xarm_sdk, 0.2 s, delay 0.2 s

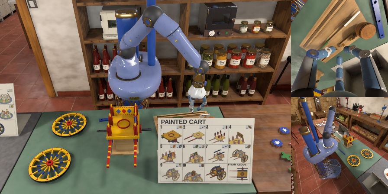R 341 366 148, 0 -2 -100, 92 39 -1, 26, tips 0 -21 146, 18 11 147, -18 10 147. Base. Camera 1283 94 937, -80 1 -60, 2 100 -2
arm.set_servo_cartesian([340.9, 366.0, 148.0, -179.6, 1.0, 112.9])
arm.set_gripper_position(153)
arm.move_thumb(0.0, -20.8, 146.3)
arm.move_index(18.1, 10.6, 146.7)
arm.move_middle(-17.9, 10.2, 146.7)
base.move(0.0, 0.0, 0.0)

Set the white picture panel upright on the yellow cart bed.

arm.set_servo_cartesian([305.9, 435.2, 111.6, -180.0, 0.3, 97.4])
arm.set_gripper_position(155)
arm.move_thumb(0.0, -21.5, 146.3)
arm.move_index(17.6, 11.0, 146.9)
arm.move_middle(-17.4, 10.7, 146.4)
